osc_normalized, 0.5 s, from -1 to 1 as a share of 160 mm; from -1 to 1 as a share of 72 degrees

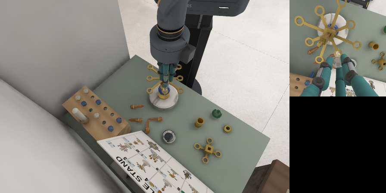R 454 -63 236, 0 0 -100, -51 86 -1, 21. Base. Camera 792 -33 706, -48 -17 -86, -21 97 -7

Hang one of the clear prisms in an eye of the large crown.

[0.006, 0.000, -0.134, 0.002, 0.002, 0.000, 0.75, 0.000, 0.000, 0.000]
